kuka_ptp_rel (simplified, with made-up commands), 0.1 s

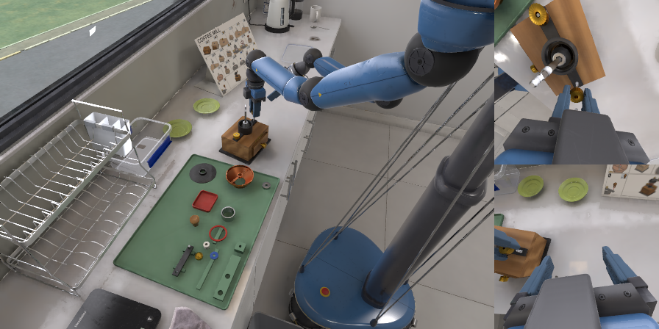R joints 6 8 95 19 -67 -29, 621 -206 1002, 61 23 -75, 36 -93 0, 94. L joints -26 44 46 0 -90 81, 616 -46 991, 0 0 -100, 81 -58 0, 25. Torso joints 822. Base. Camera 91 845 1737, 37 -59 -71, -84 -54 1

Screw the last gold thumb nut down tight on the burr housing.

R: PTP_REL {A1 -0.01, A2 0.03, A3 -0.07, A4 0.00, A5 0.02, A6 0.00}
L: PTP_REL {A1 0.00, A2 0.36, A3 -1.18, A4 0.01, A5 0.81, A6 0.00}
L: GRIP(0.0)
